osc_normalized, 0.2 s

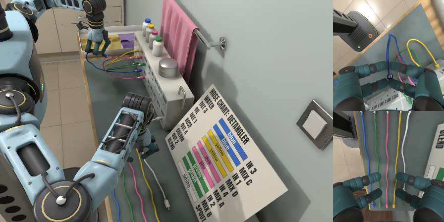R 362 -261 907, 0 0 -100, 100 0 0, 24, tips 19 -20 109, 19 20 109, -19 20 109, -19 -20 109. L 338 276 957, 0 0 -100, 65 76 0, 0, tips 19 8 109, 19 -8 109, -19 -8 107, -19 8 106. Base. Camera 224 -723 1590, 31 65 -69, 93 -34 10

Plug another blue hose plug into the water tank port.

[0.000, -0.002, -0.001, 0.000, 0.000, 0.000, 0.57, 0.000, 0.000, 0.000, 0.000, 0.000, 0.000, 0.000, 0.000, 0.000, 0.000, 0.000, 0.000, -0.015, -0.202, -0.126, 0.002, -0.002, -0.188, 1.00, 0.000, 0.000, 0.000, 0.000, 0.000, 0.000, 0.000, 0.000, 0.000, 0.000, 0.000, 0.000, 0.000, 0.000, 0.000]
